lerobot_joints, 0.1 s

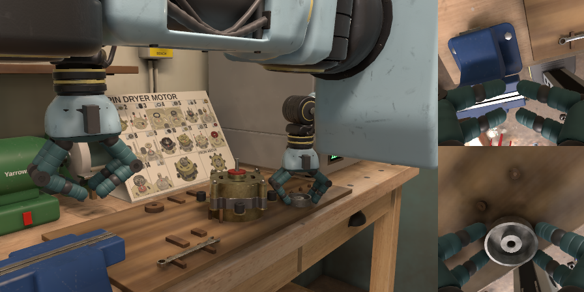R joints 66 67 -93 131 -114 78 18, 332 -216 18, -1 0 -100, -65 -76 1, 51, tips 19 -34 117, 19 33 117, -19 33 116, -19 -33 117. L joints 94 100 -91 140 -88 92 -65, 304 338 163, 0 0 -100, -25 -97 0, 10, tips 19 13 109, 19 -13 109, -19 -13 109, -19 13 109. Torso joints 765. Base. Camera -135 573 318, 67 -72 -18, -74 -68 0
{"right_j1.pos": 65.9, "right_j2.pos": 66.6, "right_j3.pos": -93.2, "right_j4.pos": 130.5, "right_j5.pos": -113.9, "right_j6.pos": 77.7, "right_j7.pos": 17.5, "right_grip.pos": 45, "right_thumb_x.pos": 18.6, "right_thumb_y.pos": -33.6, "right_thumb_z.pos": 116.7, "right_index_x.pos": 18.6, "right_index_y.pos": 33.3, "right_index_z.pos": 116.8, "right_middle_x.pos": -18.6, "right_middle_y.pos": 33.0, "right_middle_z.pos": 116.3, "right_ring_x.pos": -18.6, "right_ring_y.pos": -33.3, "right_ring_z.pos": 116.7, "left_j1.pos": 94.2, "left_j2.pos": 100.0, "left_j3.pos": -91.3, "left_j4.pos": 139.8, "left_j5.pos": -88.3, "left_j6.pos": 92.1, "left_j7.pos": -65.0, "left_grip.pos": 9, "left_thumb_x.pos": 18.5, "left_thumb_y.pos": 13.0, "left_thumb_z.pos": 108.8, "left_index_x.pos": 18.6, "left_index_y.pos": -12.9, "left_index_z.pos": 109.4, "left_middle_x.pos": -18.6, "left_middle_y.pos": -12.6, "left_middle_z.pos": 109.0, "left_ring_x.pos": -18.6, "left_ring_y.pos": 13.1, "left_ring_z.pos": 109.2, "t1.pos": 764.6, "forward.pos": 0.0, "left.pos": 0.0, "turn_left.pos": 0.0}

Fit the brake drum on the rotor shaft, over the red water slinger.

{"right_j1.pos": 65.5, "right_j2.pos": 66.7, "right_j3.pos": -93.5, "right_j4.pos": 130.7, "right_j5.pos": -115.1, "right_j6.pos": 77.2, "right_j7.pos": 17.9, "right_grip.pos": 46, "right_thumb_x.pos": 18.6, "right_thumb_y.pos": -34.0, "right_thumb_z.pos": 116.9, "right_index_x.pos": 18.6, "right_index_y.pos": 33.3, "right_index_z.pos": 116.8, "right_middle_x.pos": -18.6, "right_middle_y.pos": 33.4, "right_middle_z.pos": 116.3, "right_ring_x.pos": -18.6, "right_ring_y.pos": -32.9, "right_ring_z.pos": 116.4, "left_j1.pos": 94.2, "left_j2.pos": 100.1, "left_j3.pos": -91.3, "left_j4.pos": 139.8, "left_j5.pos": -88.3, "left_j6.pos": 92.1, "left_j7.pos": -65.0, "left_grip.pos": 8, "left_thumb_x.pos": 18.5, "left_thumb_y.pos": 13.0, "left_thumb_z.pos": 108.9, "left_index_x.pos": 18.6, "left_index_y.pos": -13.2, "left_index_z.pos": 109.8, "left_middle_x.pos": -18.6, "left_middle_y.pos": -12.0, "left_middle_z.pos": 108.4, "left_ring_x.pos": -18.6, "left_ring_y.pos": 12.6, "left_ring_z.pos": 108.9, "t1.pos": 764.6, "forward.pos": 0.0, "left.pos": 0.1, "turn_left.pos": 0.0}
